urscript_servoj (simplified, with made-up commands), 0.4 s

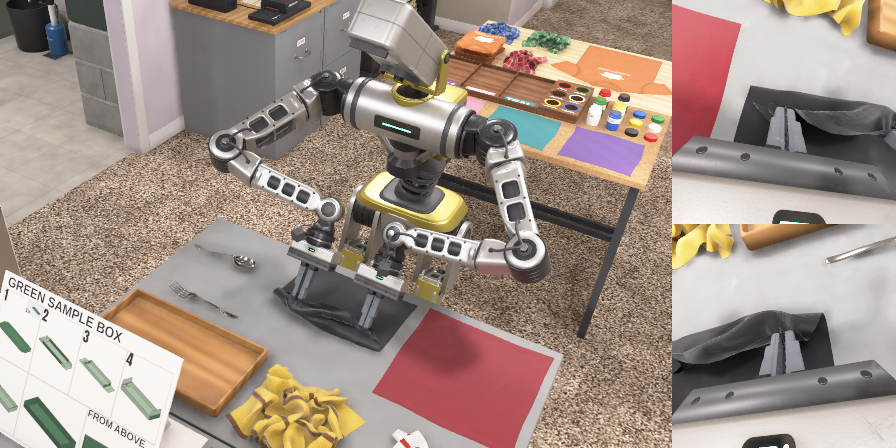R joints 72 29 -108 121 -155 85 -76, 406 -72 854, 60 -1 -80, 0 -100 1, 7. L joints 65 38 -102 125 20 -83 98, 405 104 854, 61 -1 -80, 0 -100 2, 2. Torso joints 432. Base. Camera 1433 566 1952, -71 -38 -59, -50 86 5
right: servoj([1.2557, 0.5004, -1.8815, 2.1193, -2.6994, 1.4828, -1.3191])
right: rq_move(240)
left: servoj([1.1390, 0.6603, -1.7756, 2.1845, 0.3577, -1.4498, 1.7127])
left: rq_move(250)
set_torso([0.432])
set_base([0.000, 0.000, 0.0000])

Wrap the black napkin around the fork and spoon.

right: servoj([1.2301, 0.4936, -1.9075, 2.1217, -2.7489, 1.4935, -1.2922])
right: rq_move(241)
left: servoj([1.1064, 0.6596, -1.7988, 2.1878, 0.2959, -1.4525, 1.7374])
left: rq_move(255)
set_base([0.000, 0.000, 0.0001])
